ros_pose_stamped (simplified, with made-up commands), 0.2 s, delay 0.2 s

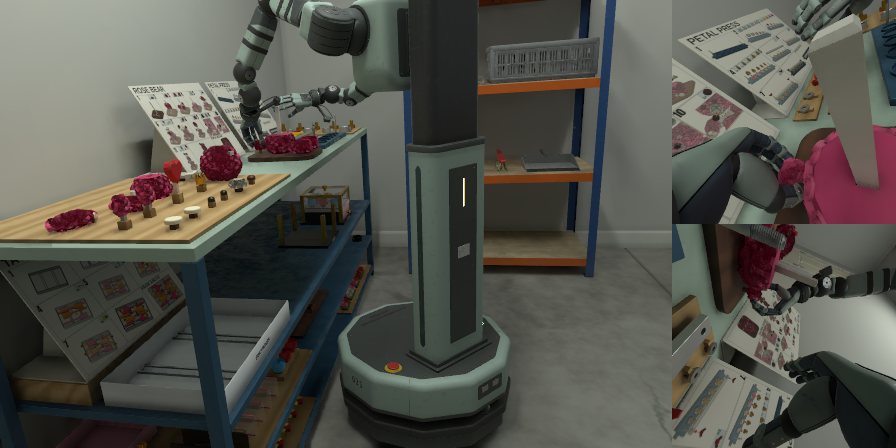R 686 23 917, 73 54 -43, -42 84 35, 81, tips 13 -10 103, 18 89 104, 3 89 105, -11 90 102. L 556 202 832, 2 -31 -95, -100 -2 -2, 28, tips 13 -18 104, 18 -59 105, 3 -59 105, -10 -53 102. Base. Camera -990 971 1026, 79 -54 -28, -58 -81 -7
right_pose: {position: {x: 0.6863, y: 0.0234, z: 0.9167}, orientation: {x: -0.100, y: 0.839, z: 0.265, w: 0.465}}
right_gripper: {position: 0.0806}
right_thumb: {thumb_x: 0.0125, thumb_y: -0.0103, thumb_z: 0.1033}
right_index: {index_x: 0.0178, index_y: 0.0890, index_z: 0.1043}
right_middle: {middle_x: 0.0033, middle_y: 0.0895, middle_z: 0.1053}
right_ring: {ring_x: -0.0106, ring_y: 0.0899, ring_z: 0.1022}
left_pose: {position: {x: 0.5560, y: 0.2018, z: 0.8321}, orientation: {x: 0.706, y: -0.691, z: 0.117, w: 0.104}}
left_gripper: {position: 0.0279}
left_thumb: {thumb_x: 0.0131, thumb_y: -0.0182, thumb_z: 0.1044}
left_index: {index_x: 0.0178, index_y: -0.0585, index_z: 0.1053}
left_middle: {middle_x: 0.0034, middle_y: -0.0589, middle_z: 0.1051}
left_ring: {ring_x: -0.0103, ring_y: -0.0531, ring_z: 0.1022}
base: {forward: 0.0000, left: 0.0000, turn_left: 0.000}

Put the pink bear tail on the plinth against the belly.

right_pose: {position: {x: 0.6864, y: 0.0233, z: 0.9166}, orientation: {x: -0.100, y: 0.839, z: 0.265, w: 0.465}}
right_thumb: {thumb_x: 0.0125, thumb_y: -0.0102, thumb_z: 0.1033}
left_pose: {position: {x: 0.5570, y: 0.2020, z: 0.8274}, orientation: {x: 0.706, y: -0.691, z: 0.117, w: 0.104}}
left_gripper: {position: 0.0133}
left_thumb: {thumb_x: 0.0146, thumb_y: -0.0341, thumb_z: 0.1003}
left_index: {index_x: 0.0168, index_y: -0.0486, index_z: 0.1031}
left_middle: {middle_x: 0.0043, middle_y: -0.0534, middle_z: 0.1034}
left_ring: {ring_x: -0.0104, ring_y: -0.0530, ring_z: 0.1022}
